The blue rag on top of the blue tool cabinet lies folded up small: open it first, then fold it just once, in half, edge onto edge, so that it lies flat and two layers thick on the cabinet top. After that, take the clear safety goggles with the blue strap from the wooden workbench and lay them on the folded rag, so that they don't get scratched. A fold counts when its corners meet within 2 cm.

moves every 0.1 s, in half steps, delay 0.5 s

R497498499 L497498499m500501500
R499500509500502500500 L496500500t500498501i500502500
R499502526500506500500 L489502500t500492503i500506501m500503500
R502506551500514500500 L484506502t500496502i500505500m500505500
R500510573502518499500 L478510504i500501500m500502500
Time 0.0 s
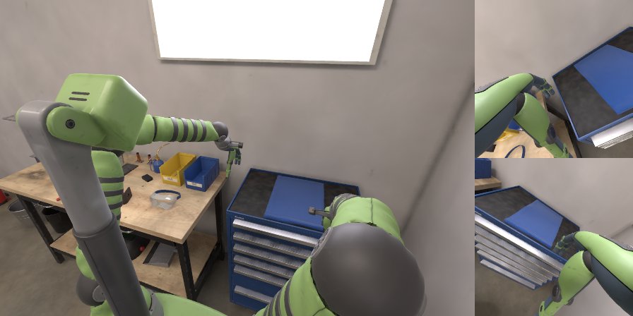C528 R577655389500600500533500594118t515472641i523610644m506610644e533556288 L494635472500600500467500406118t515527641i523390644m506390644e410562390

R501514587502522499500 L475512507t500494502i500505500m500503500
R501516594502524499500 L472512506t500497500i500503500m500504500
R501516594500526500500 L472512506t500497500i500504500m500505500
R501514598502526499500 L471514507t500499499i500504500m500505500
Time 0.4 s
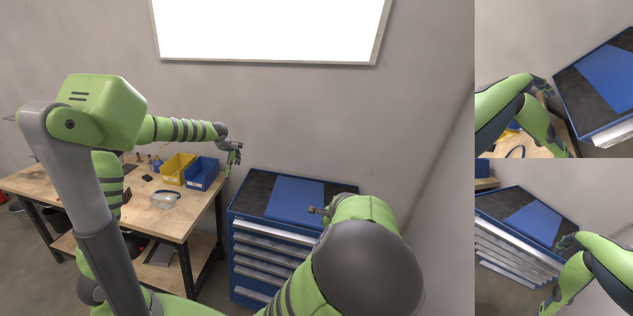C528 R578656392500600500536500593118t515472641i523610644m506610644e535556292 L493636472500600500467500406113t515522643i523395644m506393644e409562390

R504514612504530499500 L469514508t500497499m500505500
R505514626503534497500 L465516509t500496502i500506500m500508500
R505518637503536497500 L463518510500502500500t500493501i500509499m500505500
R504520640503538497500 L461520510t500493500i500506500m500507500
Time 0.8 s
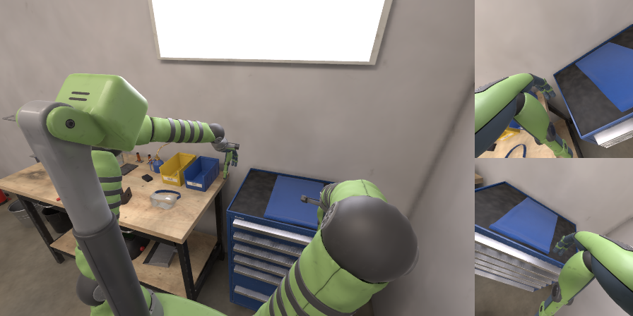C528 R578659407500600499547501588118t515472641i523610644m506610644e544557303 L489638474500600500467500406105t515518644i523398644m506397644e407562390

R504522640503538497500 L459518511t500489500i500505500m500505500
R503522638504538499500e554584647 L460518509t499495499i500507500m500508500
R503522638501538497500e533588650 L460518509t499495500i500511500m500511500
R503522638502536499500e514588651 L461520510t500495498i500512500m500512500
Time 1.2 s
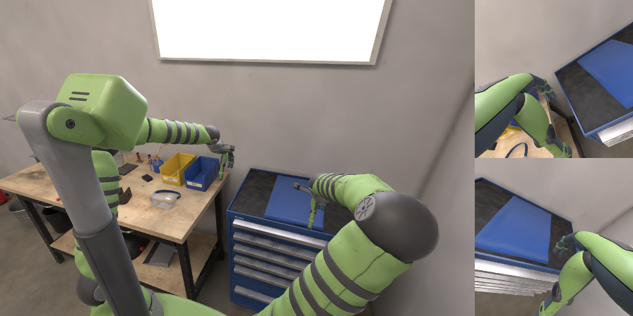C528 R579662426500600499562501579118t515472641i523610644m506610644e564566317 L484641475500600500467500406094t515514645i523406644m506405644e405562390

R503522638501536497500e496590651 L459520509t501493499i500505500m500510500
R503522638501536497500 L459518511t500493501i500506500
R503522638501536497500 L460518509t500490502i500505500m500505500
R503522638501536497500 L461520510t500488502i500508500m500505500
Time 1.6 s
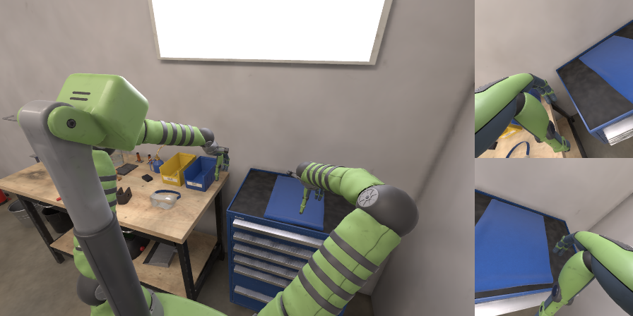C528 R581665449500600500577499564118t515472641i523610644m506610644e574580340 L478644477500600500466500406079t514508646i523415644m506414644e402562390

R502520630503534497500 L465518509t500489501m500505500
R502518619503530497500 L467516508t500489500i500505500m500505500
R502514595502524499500 L472512506t500496500i500505500m500505500
R502510572502518499500 L480508503t500495500i500505500m500505500
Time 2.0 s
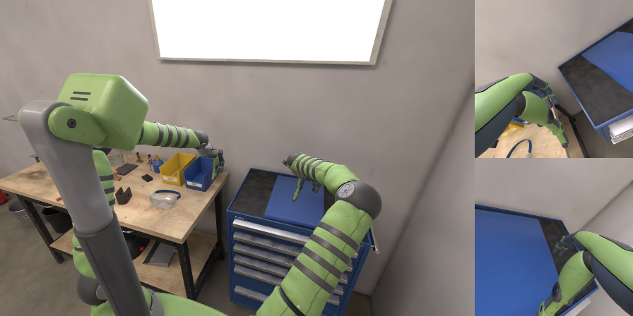C528 R582669471501600500588499547118t515472641i523610644m506610644e572594364 L472647480500600500466500406059t515498645i523424644m506425644e399562390

R503506542502512499500 L485504501t500495500i500503499m500502499
Lt500487501i499507498m500503499
R501498504 Lt500501500i500501500m500501500
Lt500504500
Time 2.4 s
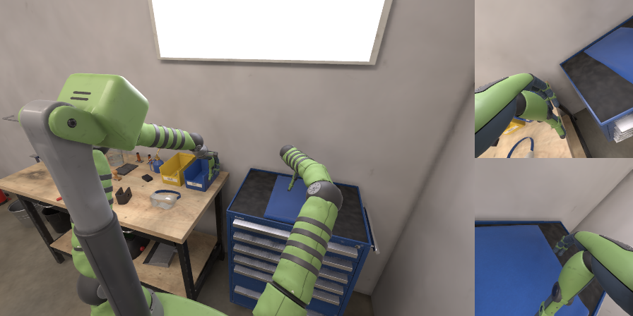C528 R582672492502600500595499531118t515472641i523610644m506610644e560610386 L467650481500600500466500406039t515485646i523431644m506431644e397562390

hold
hold
hold
hold
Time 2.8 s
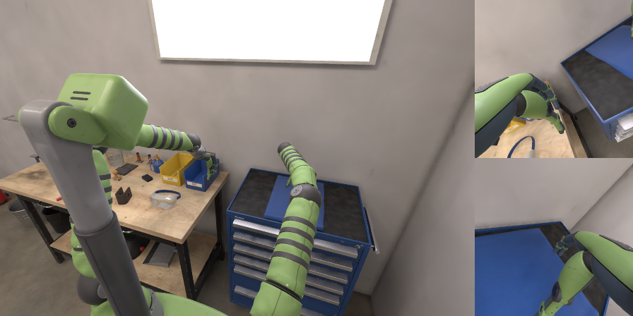C528 R583674497502600500597498526118t515472641i523610644m506610644e555616392 L465651482500600500466500406025t515477647i522438643m506435643e396562390

R500496496 L500498496
R500496494 L500496496
hold
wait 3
R499512498
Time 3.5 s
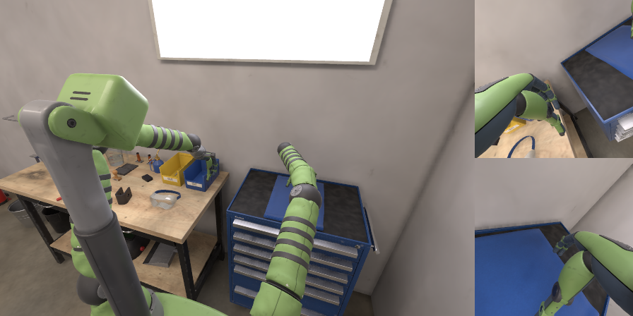C528 R583673497502600501597498526118t515472641i523610644m506610644e555616392 L465651482500600500466500406033t515483647i523435644m506435643e396562390

R499528498
R500556500e511530507
R502576499
R502588499
R502586499
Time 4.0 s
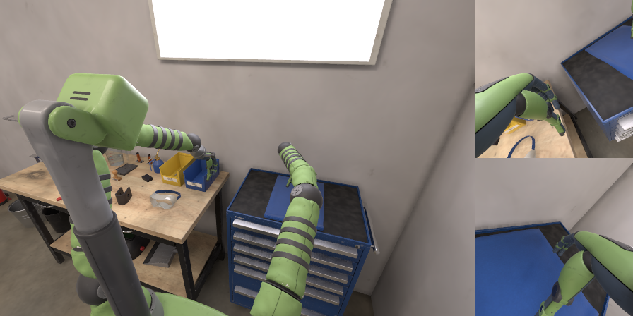C528 R583673497502600501597498526118t515472641i523610644m506610644e555616392 L465651482500600500466500406033t515483647i523435644m506435643e396562390

R500572500
R499556498
R499542498
R499530498
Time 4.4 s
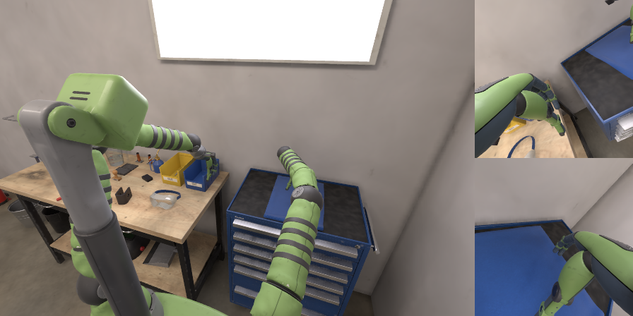C528 R583682497502600501597498526118t515472641i523610644m506610644e557620392 L465651482500600500466500406033t515483647i523435644m506435643e396562390

R499520498
hold
hold
R498502494500494500500
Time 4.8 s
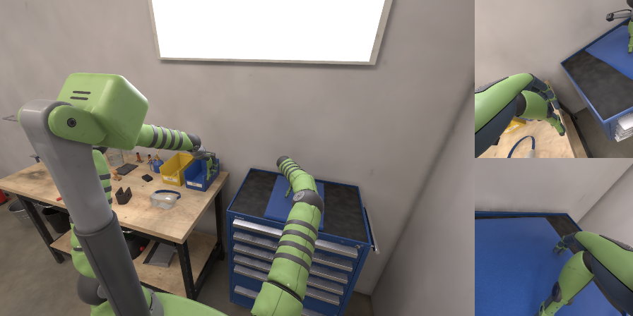C528 R583694497502600501597498526118t515472641i523610644m506610644e558624393 L465651482500600500466500406033t515483647i523435644m506435643e396562390

R495500491500488500500
R492500484500480500500
R487498477500474500500e539474468
R485498472500468500500
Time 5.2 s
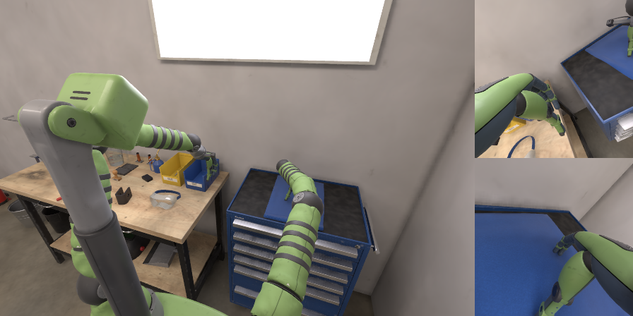C528 R583697497502600501597498526118t515472641i523610644m506610643e558625394 L465651481500600500466500406033t515483647i523435644m506435643e396562390

R483498468500466500500
R481500467500464500500
R481500467500466500500
R485500472500466500500
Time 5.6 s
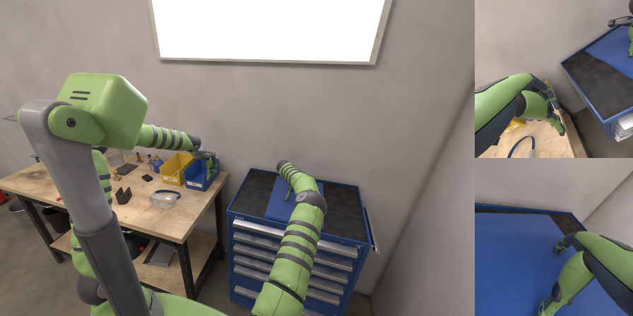C528 R582697496502600501594498534118t516472641i523610644m506611643e561622391 L465651482500600500466500406033t515483647i523435644m506435643e396562390

R487500477500466500500t499501500
R489500483501466502500m500499500
R490498485500464500500t498500500
R491500486500464500500m501499501
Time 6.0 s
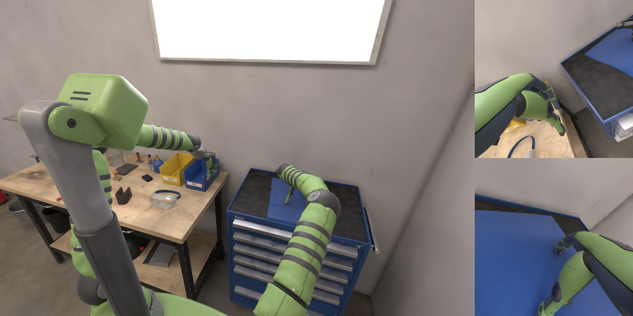C528 R580697491502600501586497551118t516472641i523610644m506611644e568616384 L465651482500600500466500406033t515483647i523435644m506435643e396562390

R491498488500464500500
R492500490500466500500
R492500495500466500500
R492500495500464500500e525510482
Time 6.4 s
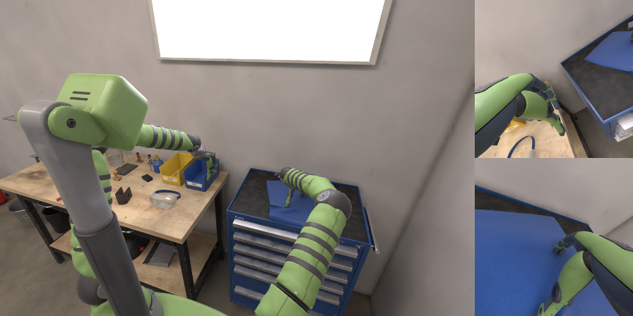C528 R578697488502600502575498566118t516473641i523610644m506611643e572612378 L465651482500600500466500406033t515483647i523435644m506435643e396562390

R492500497501464502500m500499500
R492500497501464502500
R495500498501466502500
R493500498500466500500m501500500
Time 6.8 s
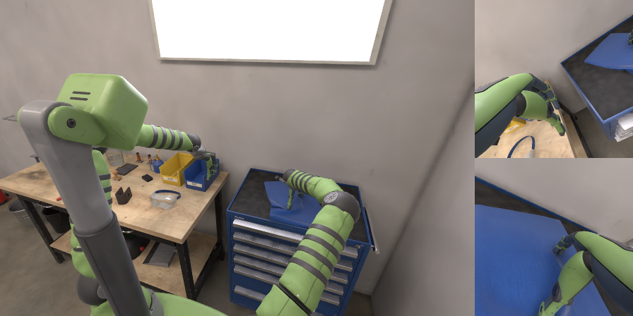C528 R576697487502600502561498579118t515472641i523610644m506610644e576611375 L465651481500600500466500406033t515483647i523435644m506435643e396562390

R496500500500466500500
R494500500500464500500
R496500500500464500500m501501499
R494500500500464500500
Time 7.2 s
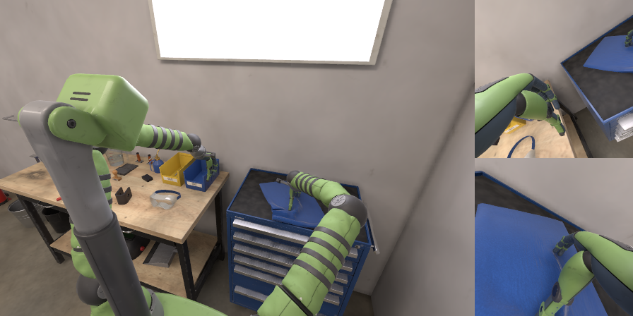C528 R575697487501600502545498589118t515472641i523610644m506610644e580612371 L465651481500600500466500406033t515483647i523435644m506435643e396562390

R496500500500466500500t500501500
R496498501501466502500
R496498501501466502500
R496500501501464502500m500500501
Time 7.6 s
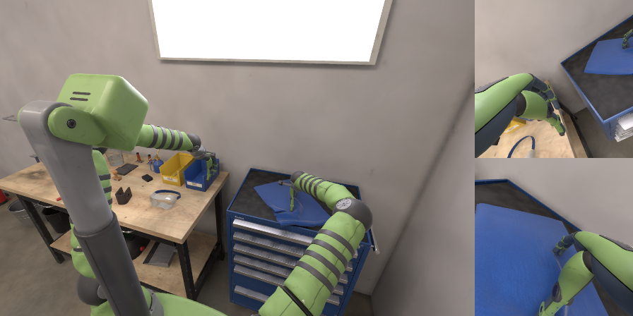C528 R574697487501600502527498596118t515472641i523610644m506610644e583614370 L465651482500600500466500406033t515483647i523435644m506435643e396562390

R494500500500464500500m499500501e521548499
R496500500502466499500
R493500498500466500500t500502501
R496500500500466500500t500503501
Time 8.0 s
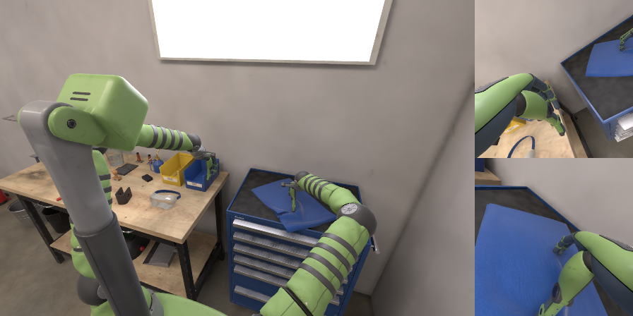C528 R574697487500600502508498600118t515473641i523610644m507611643e586619368 L465651482500600500466500406033t515483647i523435644m506435643e396562390

R494500500500464500500
R494500500500464500500t500503501m501499500
R494500500500464500500t499503501
R494500500500466500500
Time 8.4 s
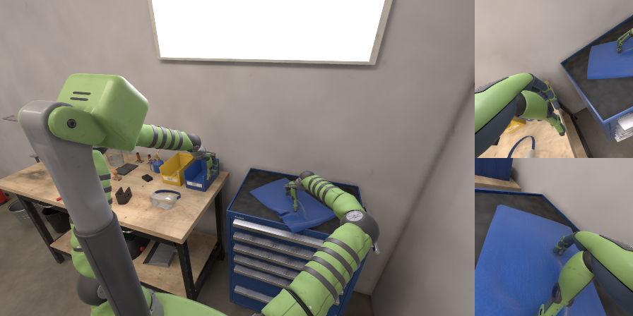C528 R573697488500600502489498599118t515473641i523610644m506611644e589625368 L465651481500600500466500406033t515483647i523435644m506435643e396562390

R494500500500466500500
R494500500501466502500t499502501
R494500500501464502500
R494500500501464502500
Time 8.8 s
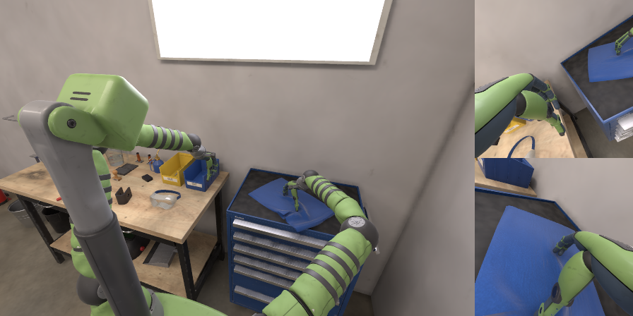C528 R572697488500600502470498595118t516476642i523610644m506610644e590632369 L465651481500600500466500406033t515483647i523435644m506435643e396562390

R494502500500464500500e483540523
R494502500502466499500t499501500
R494502500500466500500
R496500500500466500500t498500500
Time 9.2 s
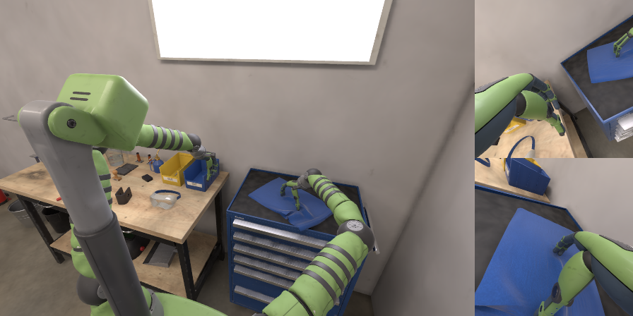C528 R571697488499600502453498588118t516477642i523610644m506610644e590637371 L465651481500600500466500406033t515483647i523435644m506435643e396562390

R494500500500464500500m500501500
R493500498500466500500
R493500498500466500500
R493500498500472500500t499500500
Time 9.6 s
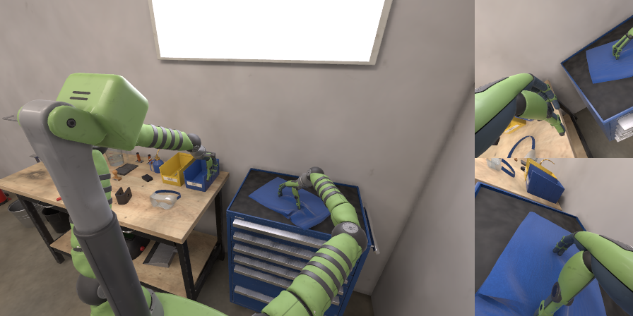C528 R571697488499600502437498577118t516476642i523610644m506610644e587642375 L465651481500600500466500406033t515483647i523435644m506435643e396562390

R496500500500478500500
hold
Rt499500500
hold
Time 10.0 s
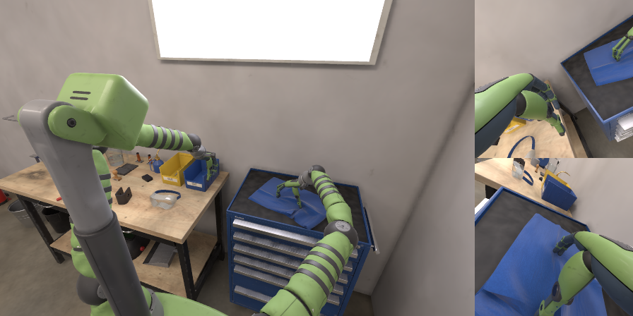C528 R570697489498600501423498564118t515475642i523610644m506611644e582645380 L465651482500600500466500406033t515483647i523435644m506435643e396562390

Rt499499499
hold
Rm500499500
hold
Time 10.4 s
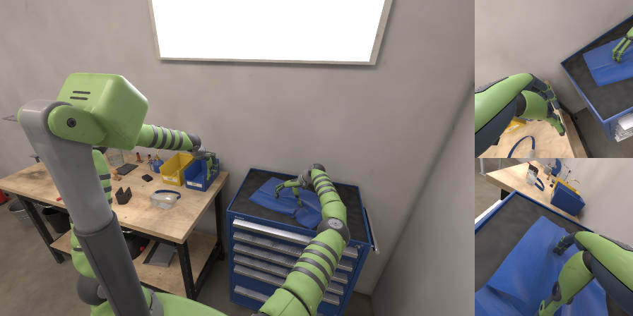C528 R569697489498600501418498557118t515474642i523610644m506611644e579645383 L465651482500600500466500406033t515483647i523435644m506435643e396562390

hold
hold
Rt500499500
hold
